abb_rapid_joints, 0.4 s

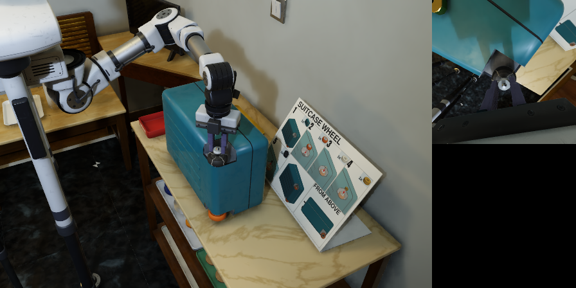R joints -11 110 84 108 69 89 -143, 560 -332 293, 0 0 -100, 71 -71 0, 24. Torso joints 662. Base. Camera 153 -1120 1006, 36 70 -62, 89 -45 0
MoveAbsJ [-10.8,110.0,84.2,107.9,69.0,89.2,-143.1], vmax, fine, tool0;
g_MoveTo 23.7;
Set_torso [662.3];
Set_base [0.0,0.0,0.0];

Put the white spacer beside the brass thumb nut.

MoveAbsJ [-12.4,111.3,80.7,106.4,66.7,92.3,-141.4], vmax, fine, tool0;
g_MoveTo 0.2;
